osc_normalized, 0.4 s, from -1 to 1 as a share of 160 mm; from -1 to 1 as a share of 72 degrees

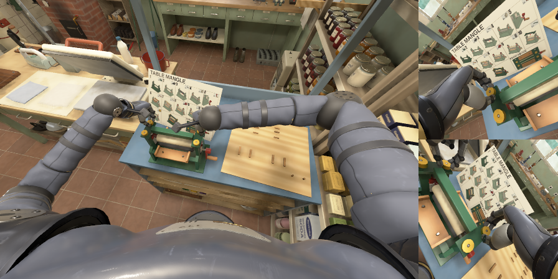R 483 66 220, 0 0 -100, 93 36 0, 16, tips 15 31 124, 23 63 125, 5 61 125, -10 40 61, -21 40 55. L 518 293 221, -1 0 -100, -99 16 1, 16, tips 16 -31 124, 24 -62 125, 6 -62 125, -10 -40 60, -21 -40 54. Base. Camera 118 4 747, 52 3 -85, 6 -100 0

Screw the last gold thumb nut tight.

[0.000, -0.002, 0.000, 0.000, 0.002, -0.492, 0.98, 0.004, 0.038, -0.030, -0.001, -0.020, -0.012, -0.003, -0.016, -0.012, 0.001, 0.006, -0.016, -0.003, 0.008, -0.016, 0.002, 0.005, 0.001, -0.001, -0.002, -0.614, 0.99, 0.009, -0.064, -0.038, -0.003, 0.031, -0.012, 0.000, 0.030, -0.018, 0.000, -0.006, -0.009, 0.000, -0.002, -0.007, 0.000, 0.000, 0.000]
